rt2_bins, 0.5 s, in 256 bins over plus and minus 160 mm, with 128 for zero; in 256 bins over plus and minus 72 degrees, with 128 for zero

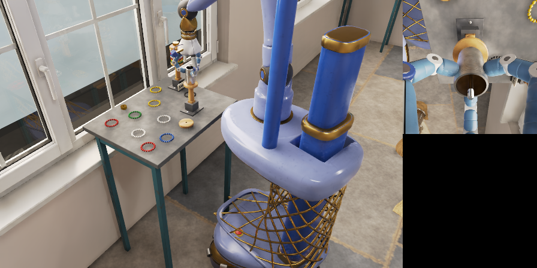R 389 126 979, 0 0 -100, 96 -29 0, 35, tips 0 -24 133, 22 14 133, -22 14 133. Base. Camera -609 891 1609, 62 -51 -60, -64 -76 -2

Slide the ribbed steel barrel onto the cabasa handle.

0 128 128 126 128 128 128 218 128 123 132 134 132 131 122 131 132 128 128 128
